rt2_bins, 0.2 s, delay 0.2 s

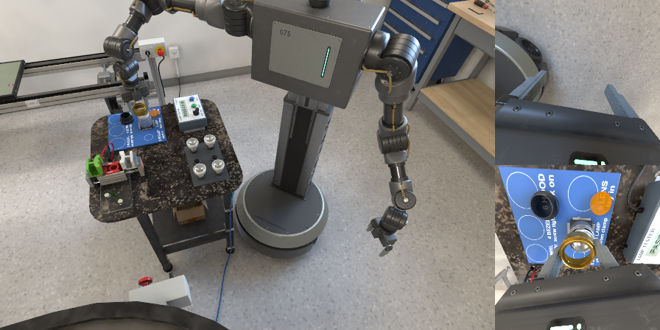R 275 -648 863, 0 0 -100, -88 48 -1, 59. L 180 490 519, 0 0 -100, 77 64 0, 110. Base. Camera 968 245 1730, -57 -29 -77, -47 88 2

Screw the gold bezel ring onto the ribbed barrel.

0 128 128 128 128 128 128 142 128 128 128 128 128 128 0 128 128 128
